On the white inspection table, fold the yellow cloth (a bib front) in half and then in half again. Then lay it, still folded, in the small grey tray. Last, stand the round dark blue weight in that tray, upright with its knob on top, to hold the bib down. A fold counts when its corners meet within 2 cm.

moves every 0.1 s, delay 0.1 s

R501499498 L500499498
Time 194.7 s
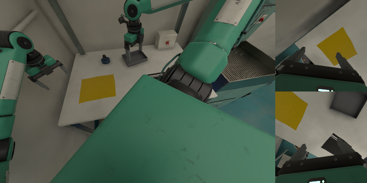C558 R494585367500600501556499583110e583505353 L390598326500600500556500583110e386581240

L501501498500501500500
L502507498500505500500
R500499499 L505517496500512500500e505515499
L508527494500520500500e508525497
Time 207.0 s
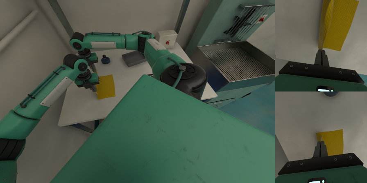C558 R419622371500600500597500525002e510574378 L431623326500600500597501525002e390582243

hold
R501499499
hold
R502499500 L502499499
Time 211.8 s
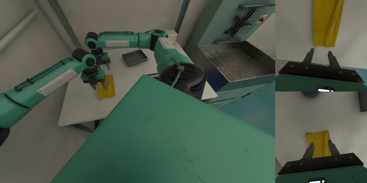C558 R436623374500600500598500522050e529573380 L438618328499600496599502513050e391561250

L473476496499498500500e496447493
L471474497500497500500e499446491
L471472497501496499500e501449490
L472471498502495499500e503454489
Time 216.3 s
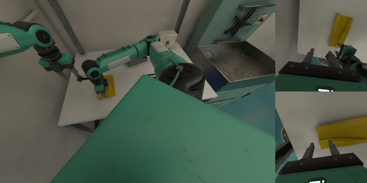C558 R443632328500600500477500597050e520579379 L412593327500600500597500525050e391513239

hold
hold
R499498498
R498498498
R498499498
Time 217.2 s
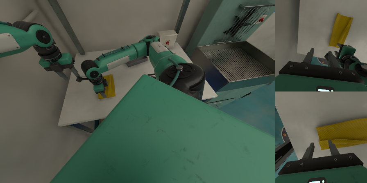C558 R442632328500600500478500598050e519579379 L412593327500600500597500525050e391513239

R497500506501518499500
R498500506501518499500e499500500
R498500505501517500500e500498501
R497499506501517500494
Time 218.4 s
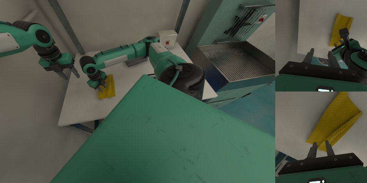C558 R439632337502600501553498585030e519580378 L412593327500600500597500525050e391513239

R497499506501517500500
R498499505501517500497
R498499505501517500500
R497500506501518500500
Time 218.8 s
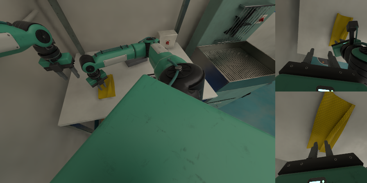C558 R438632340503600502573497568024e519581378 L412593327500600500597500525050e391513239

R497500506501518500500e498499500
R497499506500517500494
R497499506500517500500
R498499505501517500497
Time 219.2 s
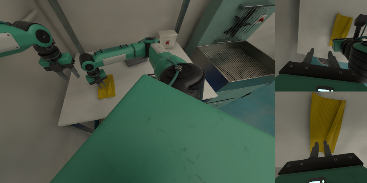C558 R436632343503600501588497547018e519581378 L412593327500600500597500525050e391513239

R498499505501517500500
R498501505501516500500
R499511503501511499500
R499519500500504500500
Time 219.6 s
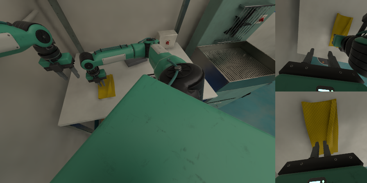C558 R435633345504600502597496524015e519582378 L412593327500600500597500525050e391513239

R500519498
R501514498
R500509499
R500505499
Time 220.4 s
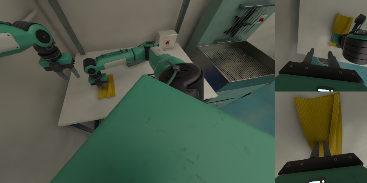C558 R435642345504600501597496523015e520586376 L412593327500600500597500525050e391513239

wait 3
R501500499
R501501499
hold
R500500498
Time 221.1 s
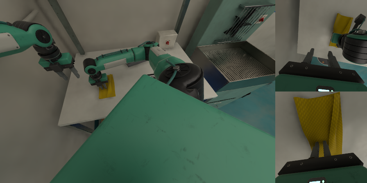C558 R435643346504600501597496523015e520586376 L412593327500600500597500525050e391513239

hold
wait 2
R501500499500500500509
R502500500
R504501500500500500513
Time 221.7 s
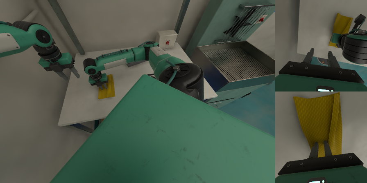C558 R435643346504600501597496523024e520586376 L412593327500600500597500525050e391513239

R505501500500500501500
R506500500500500501509
R506500501
R506500500500500500509
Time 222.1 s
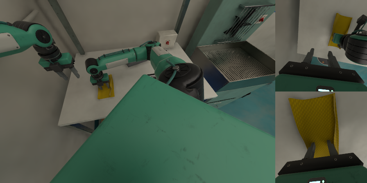C558 R437643346502600501597498523042e522586377 L412593327500600500597500525050e391513239

R506500500
R506501500500500500509
R506500500
R506500500500500500509
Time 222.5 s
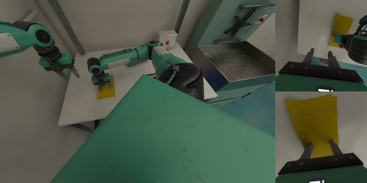C558 R439643347501600501597499523061e525586377 L412593327500600500597500525050e391513239

R506500500
R506500500500500500509
R506500500
R505501500500500499497
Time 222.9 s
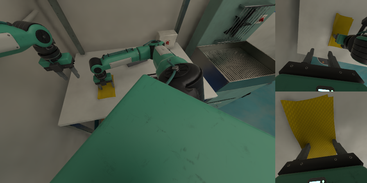C558 R441643347501600500597499523079e528585377 L412593327500600500597500525050e391513239

R504500500
hold
hold
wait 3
R500495499500499500503
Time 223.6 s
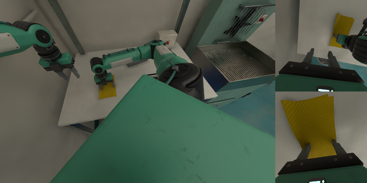C558 R442643347501600500597499523076e529585377 L412593327500600500597500525050e391513239

R500489499
R500483499501495499500
R500481498501490499500
R500482497500485500500
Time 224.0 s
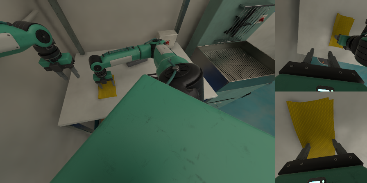C558 R443638347502600501596498528079e529583378 L412593327500600500597500525050e391513239

R501485496499483500496
R502490494500482500500
R502493493500481500494
R502496492500481500500
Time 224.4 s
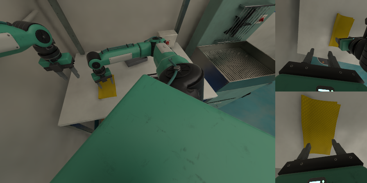C558 R443633346501600501586499552072e528581378 L412593327500600500597500525050e391513239

R502497491500481500497
R502498491500482500500
R502498491500482500500
R502498491499481500500
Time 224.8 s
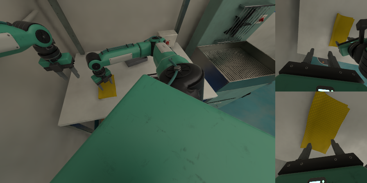C558 R444632343501600501568498573069e528580379 L412593327500600500597500525050e391513239

R502499491499481500495e497496501
R502499491500482500500
R502499492500482500497
R502499491500481500500
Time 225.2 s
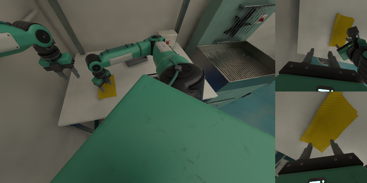C558 R444632339501600501545499589061e527579379 L412593327500600500597500525050e391513239

R502499491500481500500
R502499491500482500500
R502499491500482500495
R502499491500482500500
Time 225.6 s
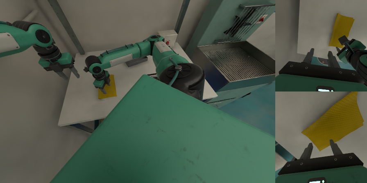C558 R445632336501600501519499598056e526579379 L412593327500600500597500525050e391513239

R502499491499481500497
R502499491499481500500
R502499491500482500500
R502499492500485500500
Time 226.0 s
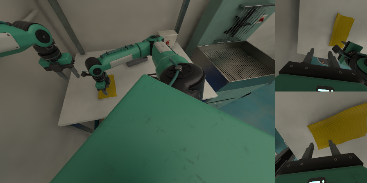C558 R446632333501600500491500600053e525579379 L412593327500600500597500525050e391513239

R501499494500488500500
R501498496500493500500
hold
R500499499
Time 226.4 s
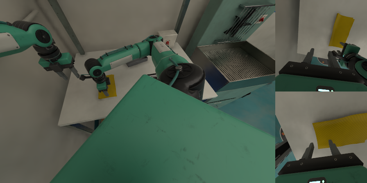C558 R446632331501600500477500597053e524579379 L412593327500600500597500525050e391513239

hold
R500501499500500501500
R502511499502499501500
R503522499503499502500
R502522499
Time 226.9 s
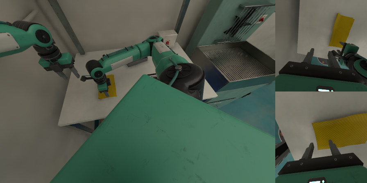C558 R446635331500600502476498597053e525580379 L412593327500600500597500525050e391513239

R501516499e501503499
R500510498
R500506499501500500500
R500503499
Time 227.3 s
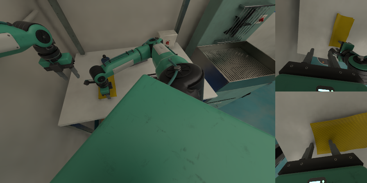C558 R447642331499600503476497597053e525582378 L412593327500600500597500525050e391513239

R500501499
hold
hold
R501500498
hold
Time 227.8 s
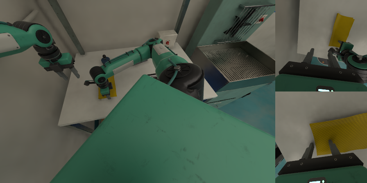C558 R447643331499600503476497597053e525583378 L412593327500600500597500525050e391513239

R500501499
R500502499
R500502499
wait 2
R500502500500500500488
R500502501500501500500
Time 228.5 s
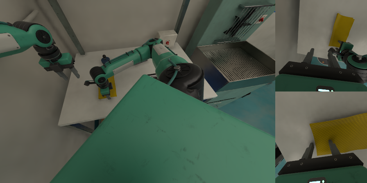C558 R446643331499600503476497597053e525583378 L412593327500600500597500525050e391513239

R500502502501501500485
R500502502
R500501502502500500490
R500501503503500500500
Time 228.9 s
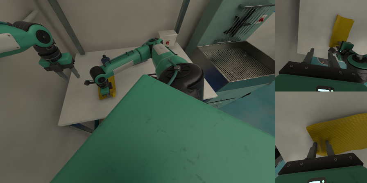C558 R446643333499600504477495597030e525583378 L412593327500600500597500525050e391513239

R500502502503500500490
R500502502503500501500
R500502502503500501495
R500501503502500500495
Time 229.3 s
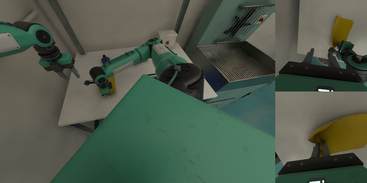C558 R446643334498600509477491597011e525583378 L412593327500600500597500525050e391513239

R500502503
R500502503
hold
R500501501
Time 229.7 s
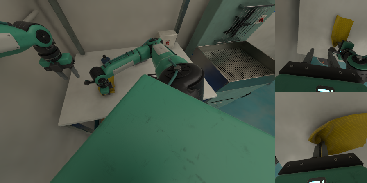C558 R446643335497599510477489597004e525582378 L412593327500600500597500525050e391513239

R500501501
hold
hold
hold
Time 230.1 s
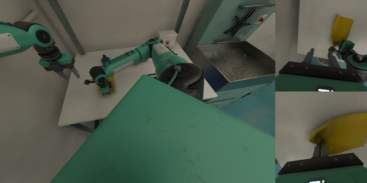C558 R445643336497599510477490597004e525582378 L412593327500600500597500525050e391513239

R501495500498500499500
R501487501496500499500
R498475507494500499500
R496466515493499498500
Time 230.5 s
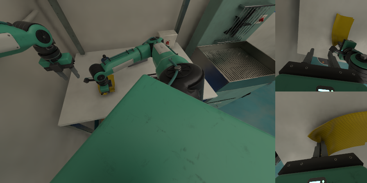C558 R446640336499600506477494597003e526581378 L412593327500600500597500525050e391513239

R494465523495500498500
R493469528
R492478532
R492487531
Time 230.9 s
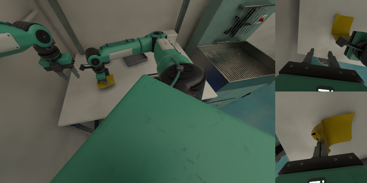C558 R443626347500600500476500597003e528575380 L412593327500600500597500525050e391513239

R495493520
hold
hold
hold
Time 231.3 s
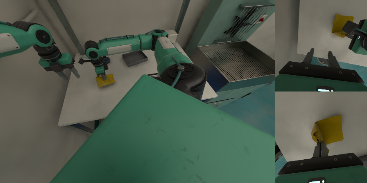C558 R441624354500600500476500597003e529572381 L412593327500600500597500525050e391513239

hold
hold
R494507516500498500500
R489515532500496501500
R489520532500497501500
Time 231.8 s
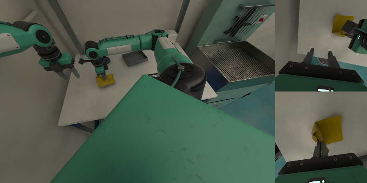C558 R440625357500600500475500597003e529573381 L412593327500600500597500525050e391513239

R493520522500498500500
R495517514500498500500
R496513510e497501500
R498507505
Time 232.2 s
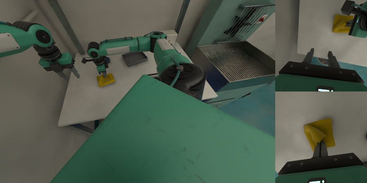C558 R437634368500600499472501596003e528575380 L412593327500600500597500525050e391513239

R499501501
hold
hold
R501503501501492500500
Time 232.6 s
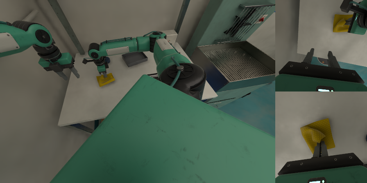C558 R436635370500600499471501596003e528575380 L412593327500600500597500525050e391513239

R501507504501486500500
R501509504501489500500
R500509502
hold
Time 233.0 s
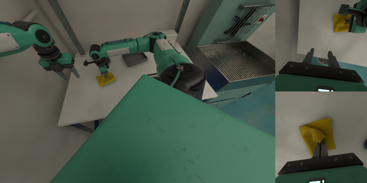C558 R436639371500600501458499591003e528575380 L412593327500600500597500525050e391513239

R500501499
hold
hold
hold
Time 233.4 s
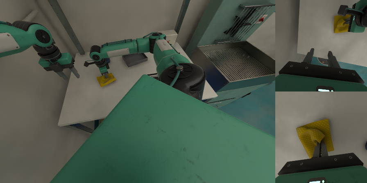C558 R436640371500600501458499591003e528576380 L412593327500600500597500525050e391513239

hold
hold
hold
R501499499500500500510
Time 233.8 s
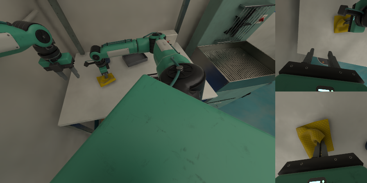C558 R436640371500600501458499591003e528576380 L412593327500600500597500525050e391513239

hold
hold
hold
R499499501500500500515
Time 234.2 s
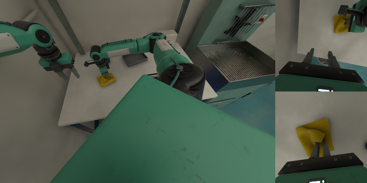C558 R436640372500600501458500591013e528576380 L412593327500600500597500525050e391513239

R496499506
R494499510500500500518
R492500514
R491500516500500500508
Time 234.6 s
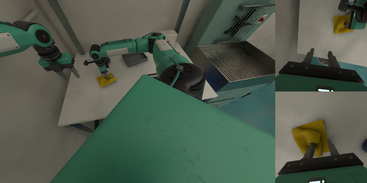C558 R434640375500600500458500591046e526576380 L412593327500600500597500525050e391513239

R491498517
R492497515
R494495513501500501500
R496488509
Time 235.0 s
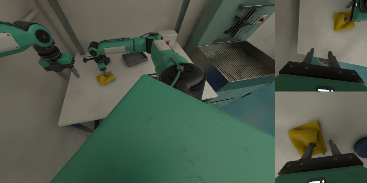C558 R430640382500600500458500591055e523576379 L412593327500600500597500525050e391513239

R498477503
R503472493500498500500
R508475481500493500500
R514482470500492500500
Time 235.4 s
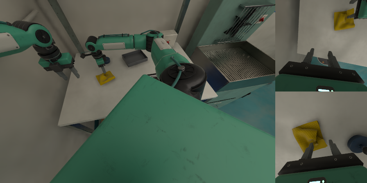C558 R431631382499600500456500590055e523574380 L412593327500600500597500525050e391513239

R518490463e512496501
R521496462499499500497e515496501
R520498464
R516499473
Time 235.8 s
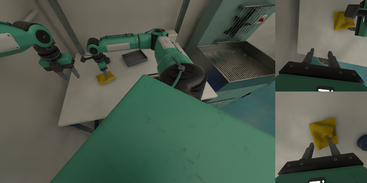C558 R438628368499600500451499587052e529572381 L412593327500600500597500525050e391513239

R508499486500500499500
R502499495
hold
hold
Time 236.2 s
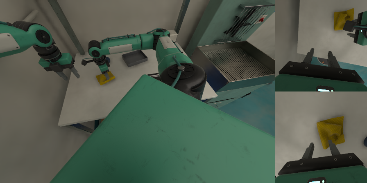C558 R441628362500600500451500587052e532572381 L412593327500600500597500525050e391513239

hold
hold
R494502511500499500503
R487506524500498500507
R482509534500497500500
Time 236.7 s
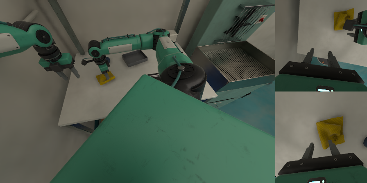C558 R440628364500600500450500587052e531572381 L412593327500600500597500525050e391513239

R479510539501496500504
R481508536501496500500
R485506528501497500500
R491502516
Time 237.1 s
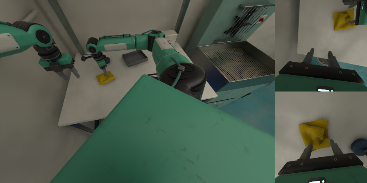C558 R432633380500600500446501584063e524574380 L412593327500600500597500525050e391513239

hold
hold
hold
R511499486501499501473
